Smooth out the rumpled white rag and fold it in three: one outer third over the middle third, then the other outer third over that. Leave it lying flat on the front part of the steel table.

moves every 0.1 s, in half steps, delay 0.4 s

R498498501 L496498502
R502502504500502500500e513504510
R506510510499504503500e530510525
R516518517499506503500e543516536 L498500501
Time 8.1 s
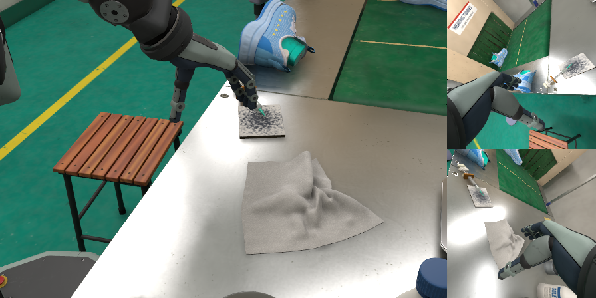C536 R491587395500600500590500543080t513490603i518589604m503589605r489590602e424498410 L471576483500600500410500457081t513510603i518411604m503411605r489410602e393503505

R524524521499506503500e554522543
R531530522499508503500
R535534527498510505500
R536536531498510505500
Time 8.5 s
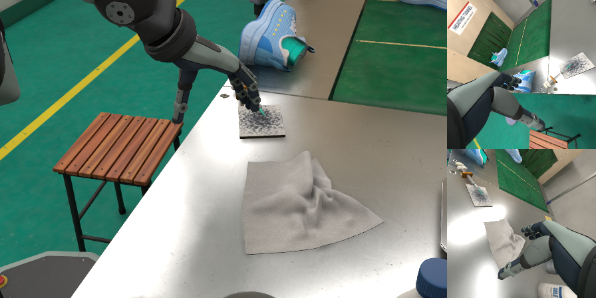C536 R492588396499600500591501541080t513490603i518589604m503589605r489590602e427498412 L471576483500600500410500457081t513510603i518411604m503411605r489410602e393503505

R539538532498512505500
R539538532498512505500
R538540530498512505500
R538540530498512505500
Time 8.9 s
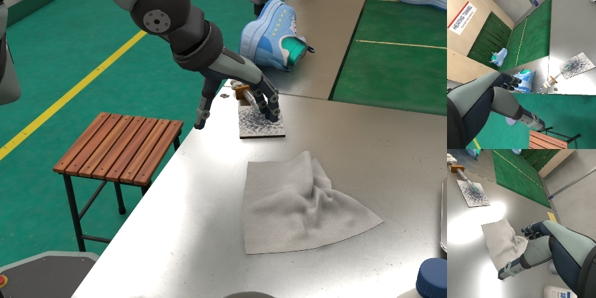C536 R499595401495600499594505535080t513490603i518589604m503589605r489590602e437503420 L471576483500600500410500457081t513510603i518411604m503411605r489410602e393503505

R538542530498512505500
R538540530498512505500
R536538531500510504500
R533534528499510503500
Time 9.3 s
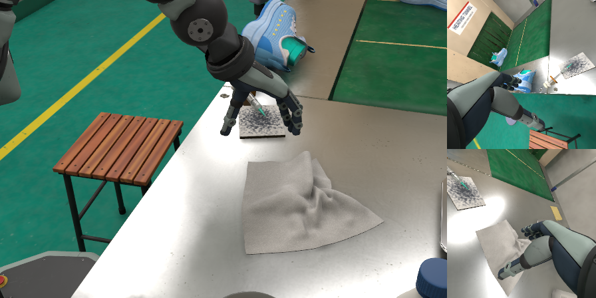C536 R508604408490599498596510526080t513490603i518589604m503589605r489590602e445509427 L471576483500600500410500457081t513510603i518411604m503411605r489410602e393502505

R532532521497510503500
R527526517497508503500
R519522514499506503500
R510514509
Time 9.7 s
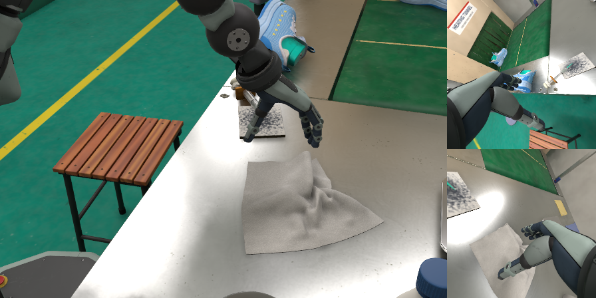C536 R517613414486599498597514518080t513490603i518589604m503589605r489590602e453516431 L471576483500600500410500457081t513510603i518411604m503411605r489410602e393502505

hold
R498498501
hold
hold
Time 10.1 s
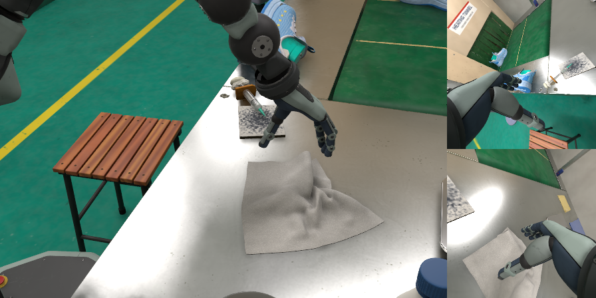C536 R522619417483598497598517512080t513490603i518589604m503589605r489590602e458522434 L471576483500600500410500457081t513510603i518411604m503411605r489410602e393502505

hold
hold
R496496502
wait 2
R496498500
R496502500
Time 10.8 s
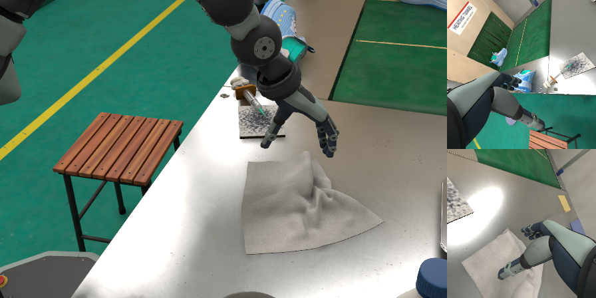C536 R523619417483599497598517512080t513490603i518589604m503589605r489590602e458523434 L471576483500600500410500457081t513510603i518411604m503411605r489410602e393502505

R496506500
R496508500
R497508497
R497508497
R495510498
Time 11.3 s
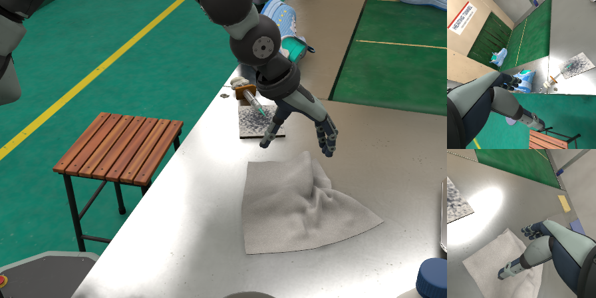C536 R522619417483599497598517512080t513490603i518589604m503589605r489590602e458523434 L471576483500600500410500457081t513510603i518411604m503411605r489410602e393502505

R496510500
R497508499
R497508499
R496508500
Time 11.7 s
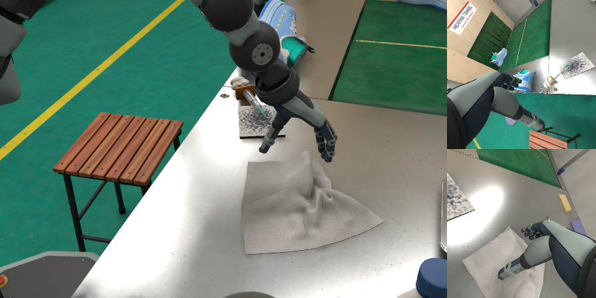C536 R522622417483599497598517512080t513490603i518589604m503589605r489590602e459524434 L471576483500600500410500457081t513510603i518411604m503411605r489410602e393502505

R496510500501500502500
R497510499
R497510499
R496508500
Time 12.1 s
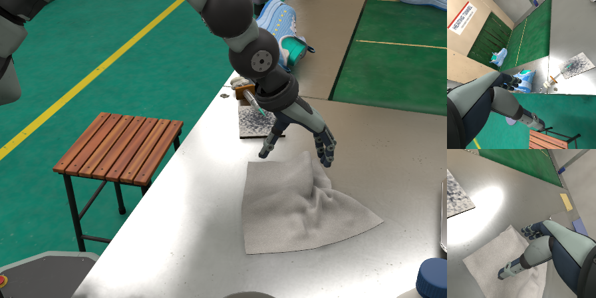C536 R522624417483599497598517512080t513490603i518589604m503589605r489590602e460525434 L471576483500600500410500457081t513510603i518411604m503411605r489410602e393502505

R496508500
R496508502
R498508501
R498508501
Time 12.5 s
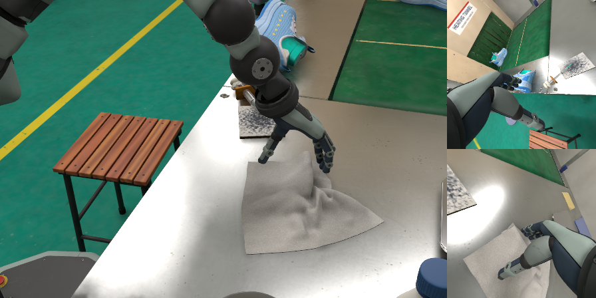C536 R522627416482598498598518513080t513490603i518589604m503589605r489590602e461526433 L471576483500600500410500457081t513510603i518411604m503411605r489410602e393502505

R497508499
R498508501
R498498501
hold
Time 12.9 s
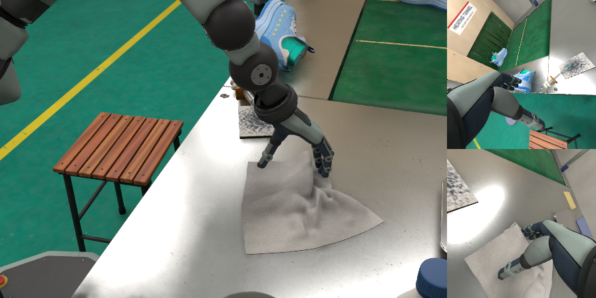C536 R521629416482598498598518513080t513490603i518589604m503589605r489590602e462528433 L471576483500600500410500457081t513510603i518411604m503411605r489410602e393502505

hold
hold
hold
hold
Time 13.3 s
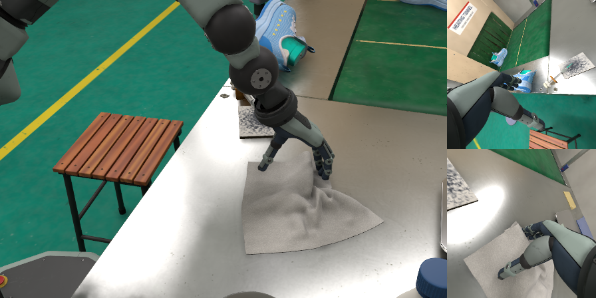C536 R521630416483598498598517513080t513490603i518589604m503589605r489590602e463528433 L471576483500600500410500457081t513510603i518411604m503411605r489410602e393502505

hold
hold
R498500501
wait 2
R499502503
R500502504
R499500509500498500500m500501500
R503500512
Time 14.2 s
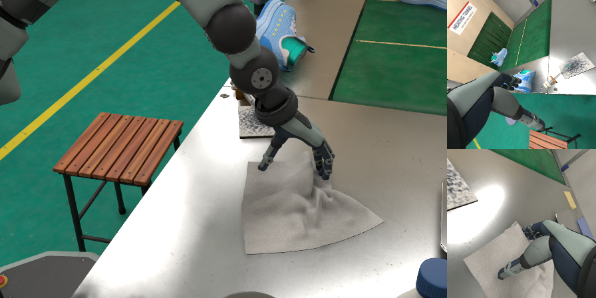C536 R522630416483598498598518513080t513490603i518589604m503589605r489590602e463528433 L471576483500600500410500457081t513510603i518411604m503411605r489410602e393502505

R504500516500496500500
R505500517500496500500
R505500517500496500500
R505500517500494500500
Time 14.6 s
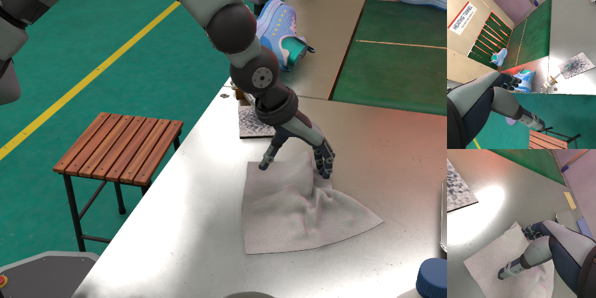C536 R522630417483599498598517513080t513490603i518589604m503589605r489590602e463529434 L471576483500600500410500457081t513510603i518411604m503411605r489410602e393502505

R505500517501494502500
R506500519501496502500
R508500519500496500500
R508500519500494500500m501501501
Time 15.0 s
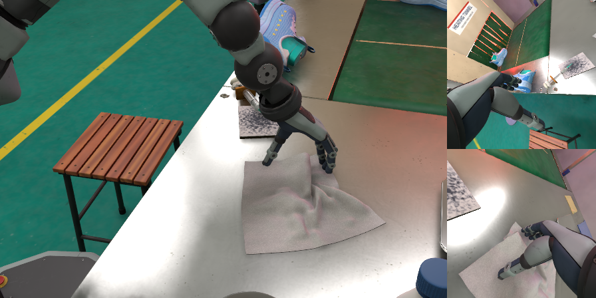C536 R524630420484599497597517516080t513490603i518589604m503590605r489590602e463529435 L471576483500600500410500457081t513510603i518411604m503411605r489410602e393502505

R505500517
R504500516500496500500
R504502516500496500500
R503500514501496502500
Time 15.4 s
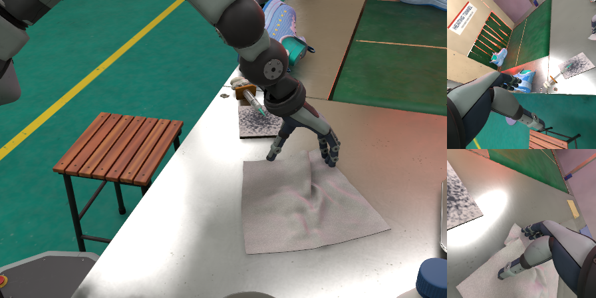C536 R526630424484599497597517519080t513490603i518589604m503590605r489590602e463530436 L471576483500600500410500457081t513510603i518411604m503411605r489410602e393502505

R503500512
R502502510498498501500
R499502507498498501500
hold
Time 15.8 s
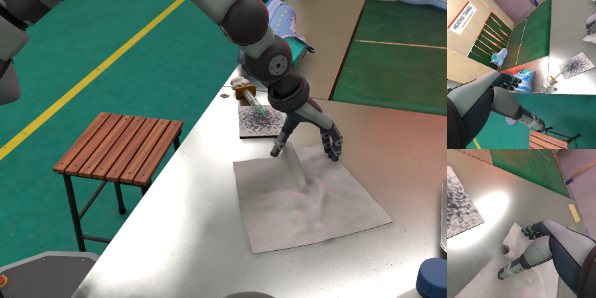C536 R527630427484599496596516522080t513490603i518589604m504590606r489590602e463531436 L471576483500600500410500457081t513510603i518411604m503411605r489410602e393502505

Rm500500499
Rm500499499
R498498501500500500500
R498490501
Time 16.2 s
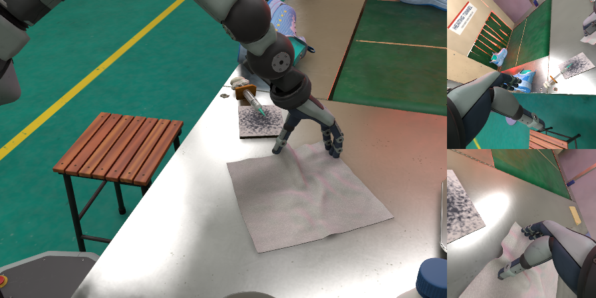C536 R528630429484599495596517524080t513490603i518589604m504590606r489590602e463531437 L471576483500600500410500457081t513510603i518411604m503411605r489410602e393502505

R497476499501500502500
R496468500
R493466499
R488468498
R485470495
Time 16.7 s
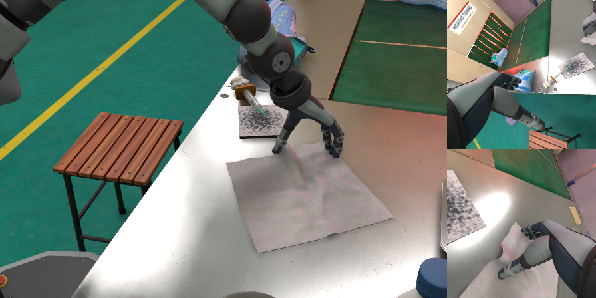C536 R528629429484599495596517524080t513490603i518589604m503590605r489590602e463531437 L471576483500600500410500457081t513510603i518411604m503411605r489410602e393502505

R485478495
hold
hold
hold
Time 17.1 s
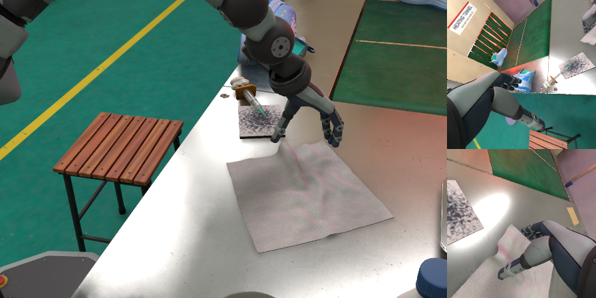C536 R527623429483598496596517524080t513490603i518589604m503590605r489590602e460527436 L471576483500600500410500457081t513510603i518411604m503411605r489410602e393502505

R492500497499500498500t500502501i500498501m500496501r500498500
R482498492500500496500t500505501i500495501m500493500r500495500
R475498486501500493500t500508501i500492501m500490500r500491500
R472498484501502493500t500511501i500490500m500489500r500490500
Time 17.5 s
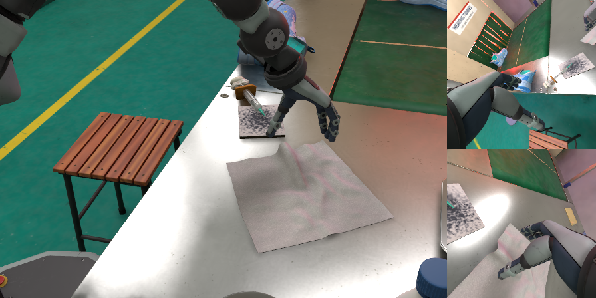C536 R525620428483598496596517524080t513490603i518589604m503590605r489590602e458525436 L471576483500600500410500457081t513510603i518411604m503411605r489410602e393502505

R469498482501502493500t500510501i500490500m500489501r500489500
R465498482501502493500t500507500i500489500m500489500r500489500
R462498481501502493500i500489500m500489500r500489500
R461500479501502493500t500503498i500489500m500489500r500489500
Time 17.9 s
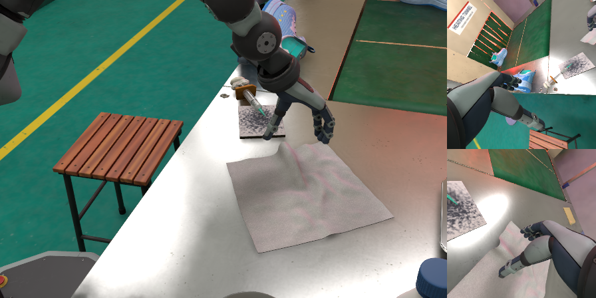C536 R523621426486599496596515524077t513493604i518584605m504583605r490585602e457523437 L471576483500600500410500457081t513510603i518411604m503411605r489410602e393502505

R462504477503502490500t500506499i500490500m500495500r500490500
R464508476503502490500t500509500i500495500m500495500r500495500
R464514480501502493500t500510500i500497500m500497500r500496500
R465518484501502493500t500503500i500497500m500498500
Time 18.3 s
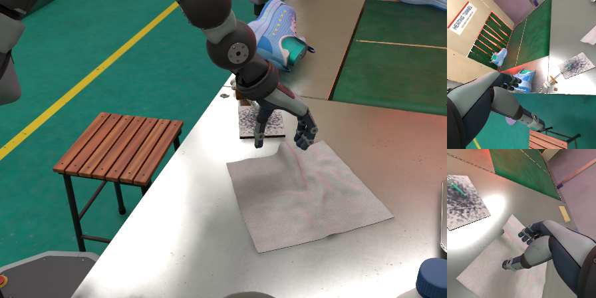C536 R516621422491600498597509522053t513504605i518570605m504570605r490571602e454520436 L471576483500600500410500457081t513510603i518411604m503411605r489410602e393502505

R474520489t501512498i500491498m500495499
R484520492501500497500t500501500i500499500m500499500e517516499
R490520497t500503500i500502500
R494518500
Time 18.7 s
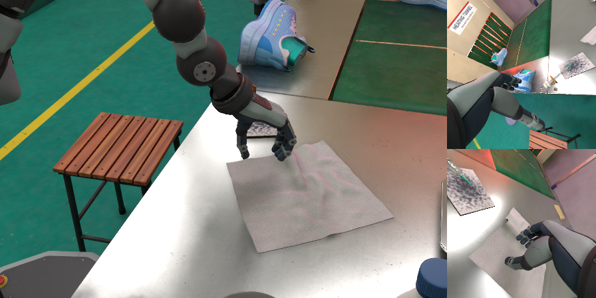C536 R509623417497600499598503521037t513512605i518562605m504562605r490562602e454519434 L471576483500600500410500457081t513510603i518411604m503411605r489410602e393502505

R496512502
hold
hold
hold
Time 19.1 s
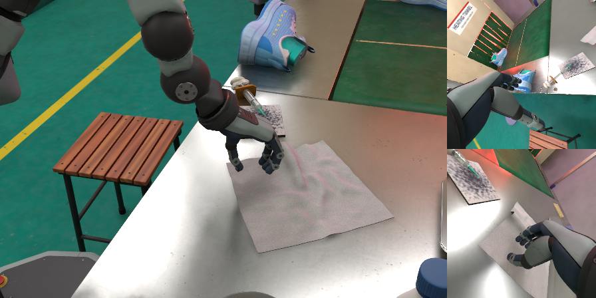C536 R505627415500600500598500521029t513517604i518558605m504560605r490561602e457521433 L471576483500600500410500457081t513510603i518411604m503411605r489410602e393503505

R498500501
R498504501
R498506501
R498506501
R500506500
